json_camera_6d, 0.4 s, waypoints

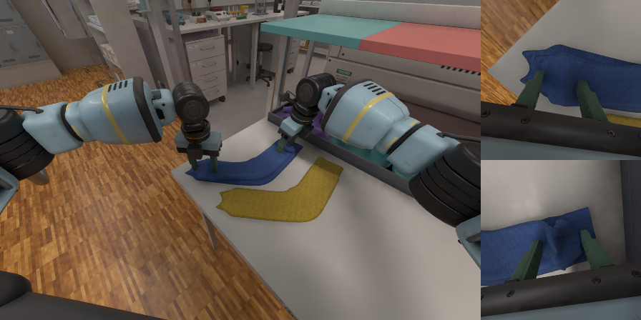R 156 -52 589, -14 57 81, 73 -49 47, 58. L -108 21 521, 0 70 72, 99 10 -9, 50. Base. Head 9 46. Camera 1208, 0 -70 -72
{"right": {"position": [0.156, -0.052, 0.589], "rotation": [-0.667, -0.656, 0.353, 0.732, -0.490, 0.473], "gripper": 0.058}, "left": {"position": [-0.108, 0.021, 0.521], "rotation": [0.135, -0.711, 0.690, 0.991, 0.097, -0.094], "gripper": 0.050}, "base": [0.000, 0.000, 0.000], "head": [0.149, 0.800]}

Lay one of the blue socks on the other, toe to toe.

{"right": {"position": [0.161, -0.055, 0.593], "rotation": [-0.668, -0.656, 0.353, 0.732, -0.491, 0.473], "gripper": 0.070}, "left": {"position": [-0.108, 0.021, 0.521], "rotation": [0.135, -0.710, 0.691, 0.991, 0.098, -0.093], "gripper": 0.050}, "base": [0.000, 0.000, 0.000], "head": [0.150, 0.799]}
